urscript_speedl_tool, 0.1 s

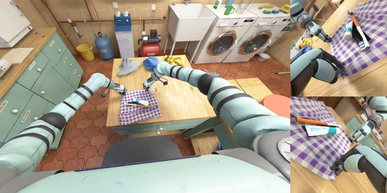R 21 594 431, -2 100 -1, -97 -2 -24, 0, tips 11 50 101, 18 37 104, 4 34 101. L -160 593 392, 3 100 1, -96 3 -29, 0, tips 13 -40 100, 19 -47 105, 2 -44 104. Base. Head -6 54. Camera 1425, 1 85 53, 100 -1 0

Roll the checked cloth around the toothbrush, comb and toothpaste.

speedl(in_tool([0.000, -0.002, -0.012, 0.01, -0.08, 0.07]), a=5) # right
rq_move(255) # right
set_thumb([0.000, 0.000, 0.000]) # right
set_index([0.000, 0.000, 0.000]) # right
set_middle([0.000, 0.000, 0.000]) # right
speedl(in_tool([0.003, 0.001, -0.023, 0.00, 0.00, 0.00]), a=5) # left
rq_move(255) # left
set_thumb([0.000, 0.000, 0.000]) # left
set_index([0.000, 0.000, 0.000]) # left
set_middle([0.000, 0.000, 0.000]) # left
set_base([0.000, 0.000, 0.00])
set_head([0.00, 0.00])
